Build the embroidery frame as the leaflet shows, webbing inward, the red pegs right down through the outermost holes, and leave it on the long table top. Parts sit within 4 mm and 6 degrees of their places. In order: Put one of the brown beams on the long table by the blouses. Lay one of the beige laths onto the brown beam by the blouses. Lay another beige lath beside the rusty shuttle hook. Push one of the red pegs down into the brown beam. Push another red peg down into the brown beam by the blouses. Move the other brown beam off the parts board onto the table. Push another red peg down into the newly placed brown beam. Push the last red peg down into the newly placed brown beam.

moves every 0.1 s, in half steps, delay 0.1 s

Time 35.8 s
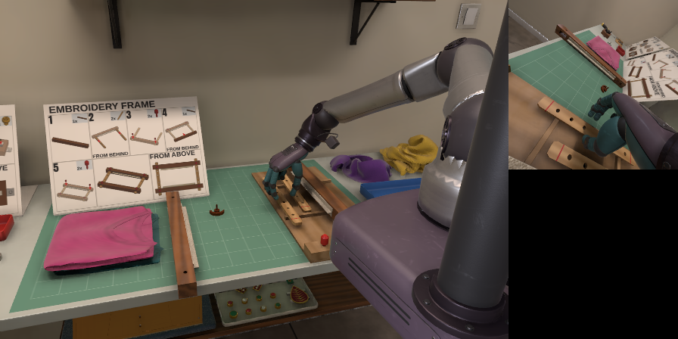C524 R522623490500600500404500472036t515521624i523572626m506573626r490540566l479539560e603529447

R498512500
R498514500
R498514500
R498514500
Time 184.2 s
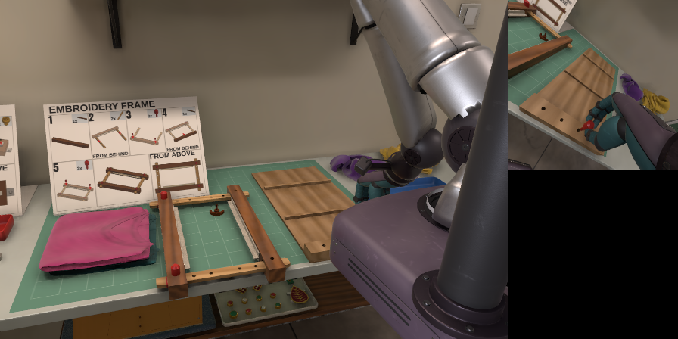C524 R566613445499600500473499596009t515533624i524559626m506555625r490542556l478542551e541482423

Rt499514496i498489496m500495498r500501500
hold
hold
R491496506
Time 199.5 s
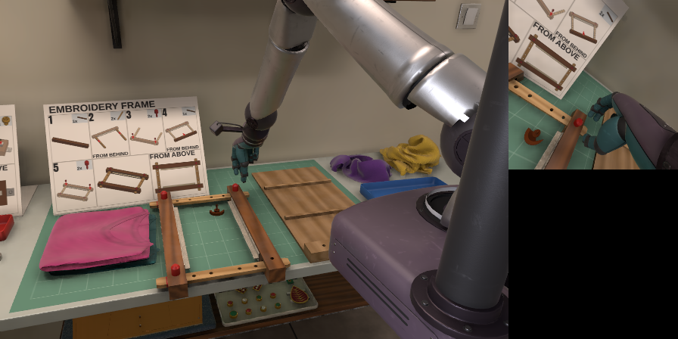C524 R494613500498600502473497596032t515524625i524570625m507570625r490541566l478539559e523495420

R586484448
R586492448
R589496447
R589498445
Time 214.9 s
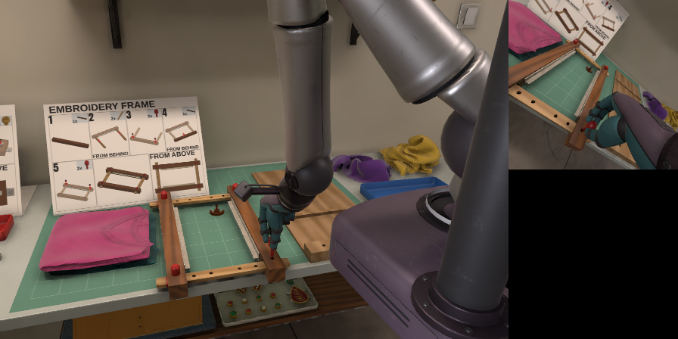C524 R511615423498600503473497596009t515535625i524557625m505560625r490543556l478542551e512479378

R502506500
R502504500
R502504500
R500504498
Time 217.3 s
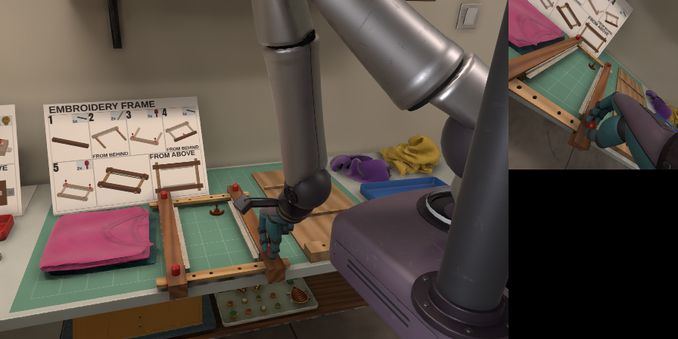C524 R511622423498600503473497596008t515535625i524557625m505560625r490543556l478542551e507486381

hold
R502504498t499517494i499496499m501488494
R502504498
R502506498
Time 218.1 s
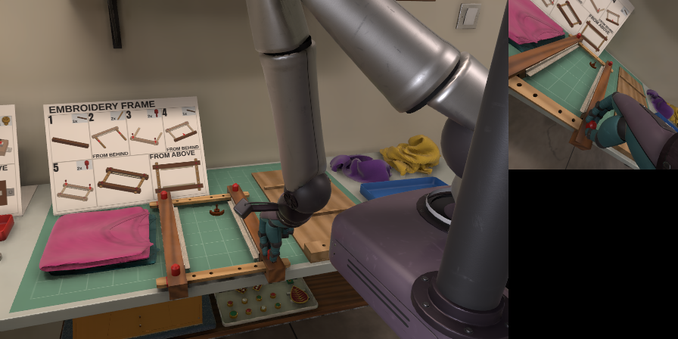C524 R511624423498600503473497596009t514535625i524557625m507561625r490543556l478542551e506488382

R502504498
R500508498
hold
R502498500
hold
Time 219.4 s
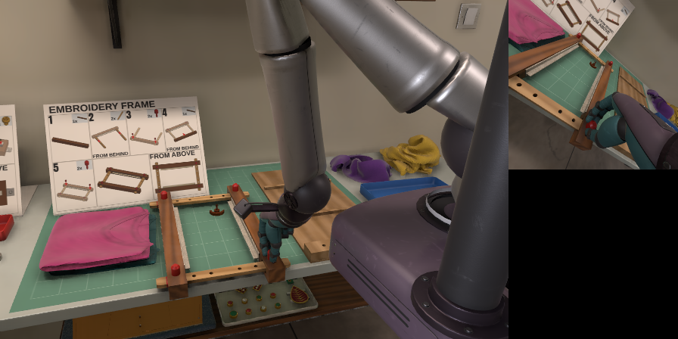C524 R511624423498600502473497596010t514535625i524558625m507562625r490543556l478542551e506488382

Rt500493500i500507501m500506500r500500501l500500501
Rt501486499i500513500m500514499r500499502l501498503
Rt501489499m499510499r500498506l501497504
Rt501493500i500507500m499504500r500499504l501498506
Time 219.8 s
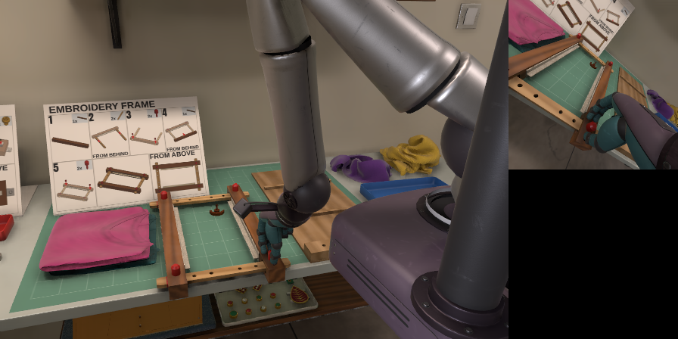C524 R510623423498600503473497596030t514525625i524568625m507571625r490542558l478541553e506487382

Rt500499500
Rr500500502l500500503
Rr500500502l500500502
Rl500500502
Rr500500502
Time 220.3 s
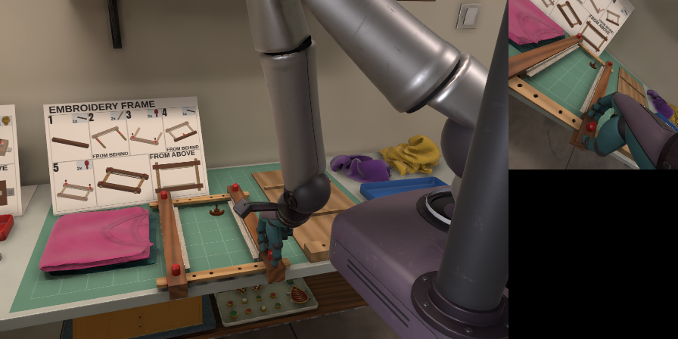C524 R510623423498600503473497596036t515521624i524572625m506572625r490541563l478539559e506487382

Rr500500502
hold
R504496499
R504490501r500499501
R504482501
R504476501
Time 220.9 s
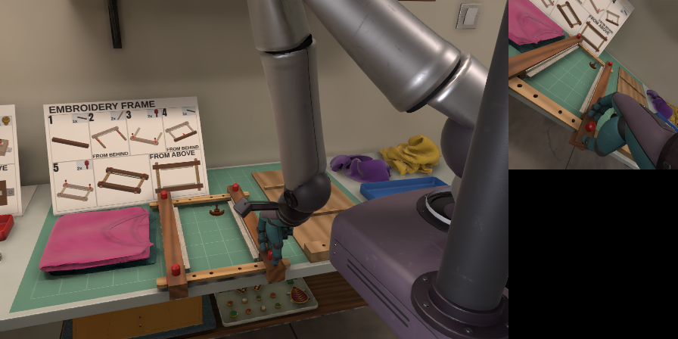C524 R511623423498600503473497596036t515521624i524572625m506572625r490541565l478539560e506487382

R504470499
R504468499
R502470498
R502474500
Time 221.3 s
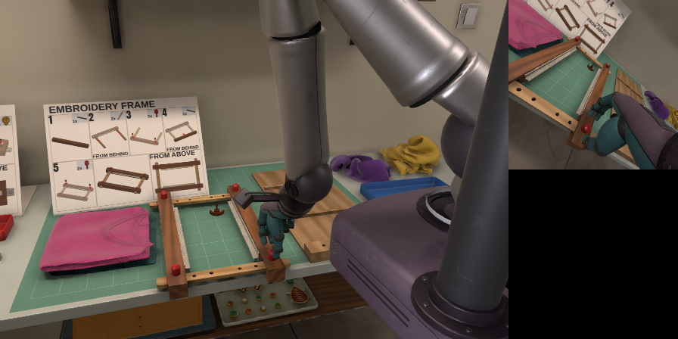C524 R511618423498600503473497596036t515521624i524572625m506572625r490540566l478539560e509483380

R502482500
hold
hold
R502498498
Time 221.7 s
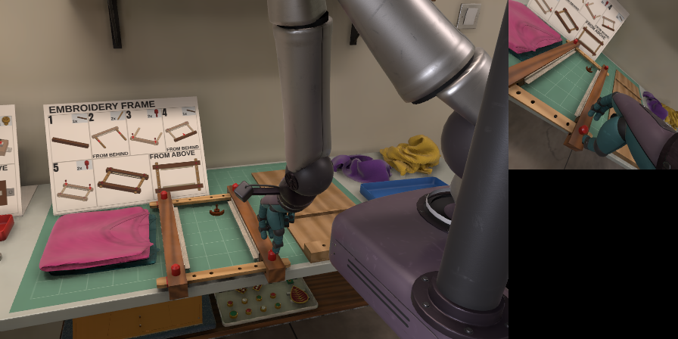C524 R511616423498600503473497596036t515521624i524572625m506572625r490540566l478539560e512479378

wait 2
R508488502t500492500i500509500m500508500
R516478503t500480500i500520500m500520500
R525462509t500474500i500526500m500526500
R530450514498500500500
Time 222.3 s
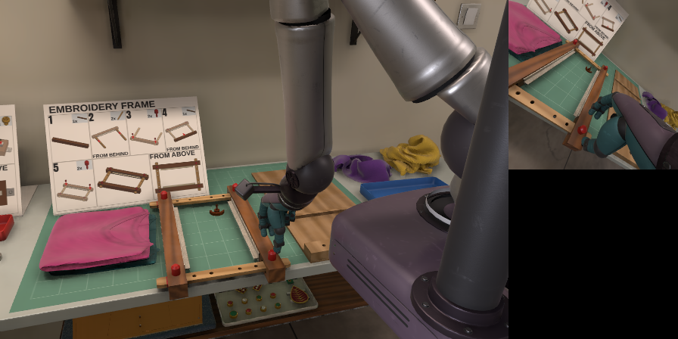C524 R511614423498600503473497596051t515514625i524580626m506580626r490540566l478539560e514478378

R537442520
R541436521
R545438521
R543438519
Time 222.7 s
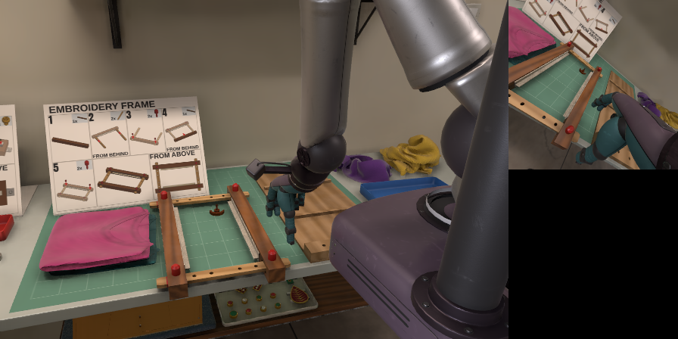C524 R516606426498600502473498596090t515494624i524599626m506599625r490540566l478539560e524470378

R541440519498500500500
R537440518
R537440518
R538442516
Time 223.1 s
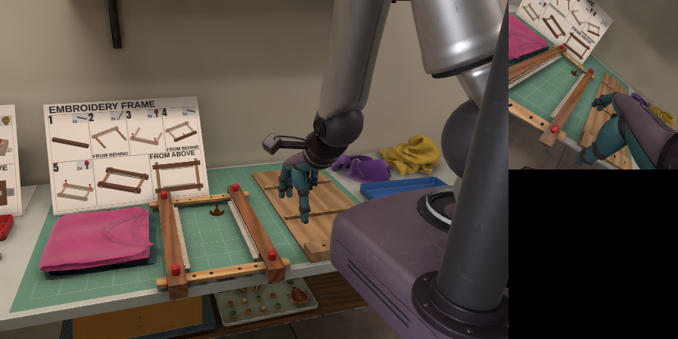C524 R523596429498600501473499596090t515494624i524599626m506599625r490540566l478539560e537461376

R534448515498500498500
R526458512
R517474508
hold
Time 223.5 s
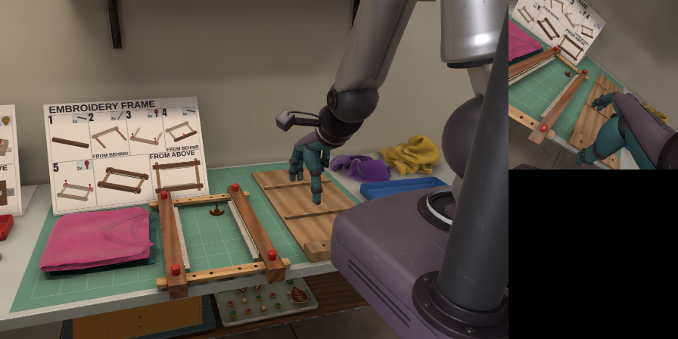C524 R528588432499600500473499596090t515494624i524599626m506599625r490540566l478539560e550456371

hold
hold
hold
hold
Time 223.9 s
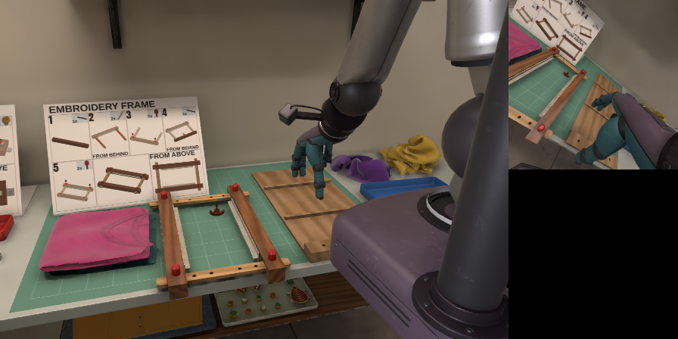C524 R529586432500600500473500596090t515494624i524599626m506599625r490540566l478539560e552455369

hold
hold
hold
hold
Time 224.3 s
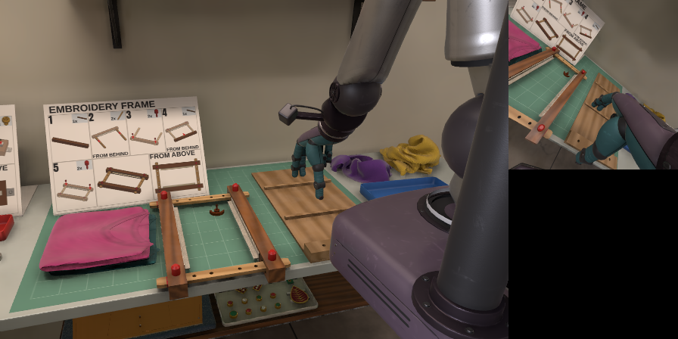C524 R529586432500600500473500596090t515494624i524599626m506599625r490540566l478539560e552455369

hold
hold
hold
hold
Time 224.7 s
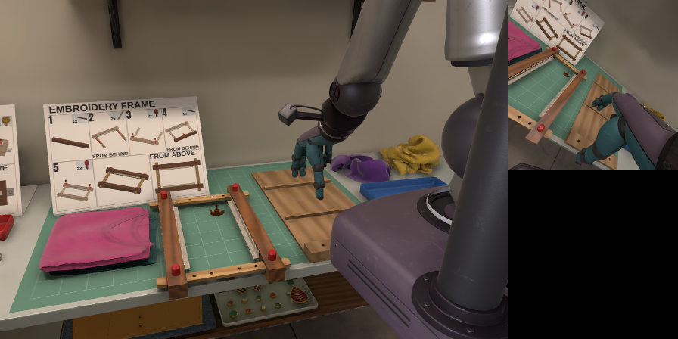C524 R529586432500600500473500596090t515494624i524599626m506599625r490540566l478539560e552455369

done
